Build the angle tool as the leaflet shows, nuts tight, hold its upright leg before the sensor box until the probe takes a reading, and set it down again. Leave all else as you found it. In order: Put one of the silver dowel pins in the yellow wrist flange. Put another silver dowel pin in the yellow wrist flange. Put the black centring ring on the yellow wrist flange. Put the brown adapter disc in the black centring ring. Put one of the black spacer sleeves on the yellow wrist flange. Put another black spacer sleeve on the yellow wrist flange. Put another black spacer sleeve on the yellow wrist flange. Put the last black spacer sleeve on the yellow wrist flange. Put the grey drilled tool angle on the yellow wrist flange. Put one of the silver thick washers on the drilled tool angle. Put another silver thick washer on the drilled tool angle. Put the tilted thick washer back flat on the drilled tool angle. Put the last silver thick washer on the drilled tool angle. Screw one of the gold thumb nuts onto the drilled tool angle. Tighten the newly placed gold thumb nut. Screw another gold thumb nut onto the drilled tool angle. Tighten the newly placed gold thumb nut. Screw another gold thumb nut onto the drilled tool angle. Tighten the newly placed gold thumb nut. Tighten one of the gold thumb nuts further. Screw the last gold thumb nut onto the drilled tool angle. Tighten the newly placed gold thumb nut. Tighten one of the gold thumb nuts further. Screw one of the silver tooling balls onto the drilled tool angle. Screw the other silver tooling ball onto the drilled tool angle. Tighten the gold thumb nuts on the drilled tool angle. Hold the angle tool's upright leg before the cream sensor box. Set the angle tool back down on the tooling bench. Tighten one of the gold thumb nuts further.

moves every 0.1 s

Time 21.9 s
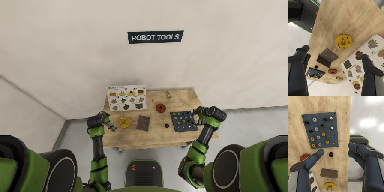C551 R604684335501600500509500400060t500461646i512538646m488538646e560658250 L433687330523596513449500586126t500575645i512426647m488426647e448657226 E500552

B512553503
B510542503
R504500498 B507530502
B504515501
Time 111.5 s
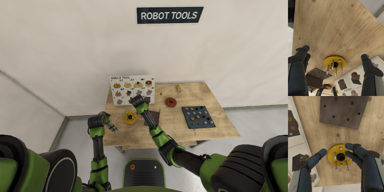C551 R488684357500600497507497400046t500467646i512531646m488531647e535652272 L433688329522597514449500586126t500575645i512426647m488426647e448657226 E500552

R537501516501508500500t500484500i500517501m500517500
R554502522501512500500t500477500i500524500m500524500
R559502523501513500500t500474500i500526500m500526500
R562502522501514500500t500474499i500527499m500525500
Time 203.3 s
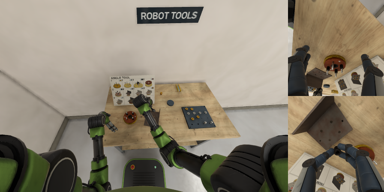C551 R502683352500600500428500431007t500488645i512512647m488512646e535653271 L433688329522597513449500586126t500575645i512426647m488426647e448657226 E500552

R432501485t500508497
R436499487t500509497
R441498489t500511496i500489495m500492497
R447499490t500512495i500488495m500491497
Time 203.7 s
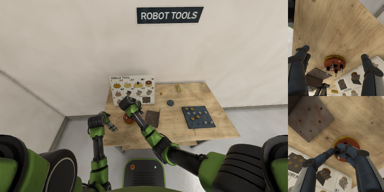C551 R481683348501600500428500431007t500488645i512512647m488512645e526649274 L433688330522597513449500586126t500575645i512426647m488426647e448657226 E500552

R452502491t500511495i500489495m500492497
R458505492t500508497i500491497m500494498
R463506493
R470508495
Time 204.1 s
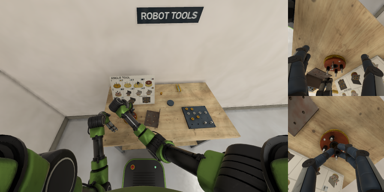C551 R467685345500600500428500431007t500488645i512512647m488512646e517644276 L433688329522597513449500586126t500575645i512426647m488426647e448657226 E500552

R477509497
R485509498
R491508499
R495505499
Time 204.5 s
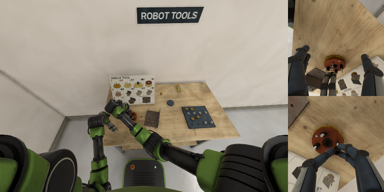C551 R460688345500600500428500431007t500488645i512512647m488512646e514642277 L433688329522597513449500586126t500575645i512426647m488426647e448657226 E500552

hold
hold
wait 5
R502499499
R503500499
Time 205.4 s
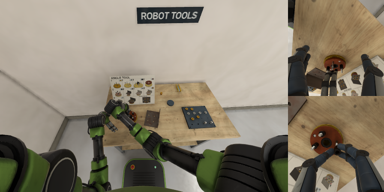C551 R460689345500600500428500431007t500488645i512512647m488512646e513642277 L433688329522597513449500586126t500575645i512426647m488426647e448657226 E500552

hold
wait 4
R502500498
hold
R503501497
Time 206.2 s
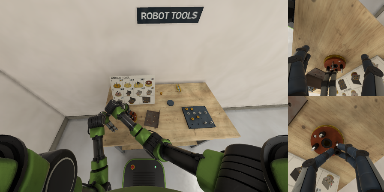C551 R460689344500600500428500431007t500488645i512512647m488512646e514642277 L433688329522597513449500586126t500575645i512426647m488426647e448657226 E500552

hold
R502501498
hold
hold
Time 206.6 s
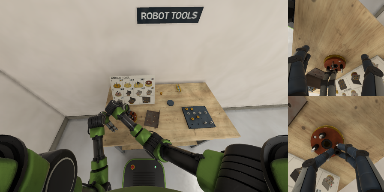C551 R461690344500600500428500431007t500488645i512512647m488512646e514643277 L433688329522597513449500586126t500575645i512426647m488426647e448657226 E500552

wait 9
R501500499
R501501498
R501502498
R501502499
R501502499
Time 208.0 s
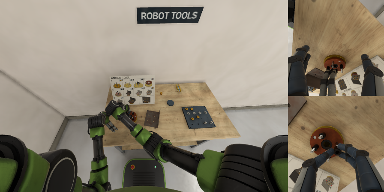C551 R461690344500600500428500431007t500488645i512512647m488512646e514643277 L433688329522597513449500586126t500575645i512426647m488426647e448657226 E500552

R502503499
R501504498
R501505498
R501505498t500509496i500490495
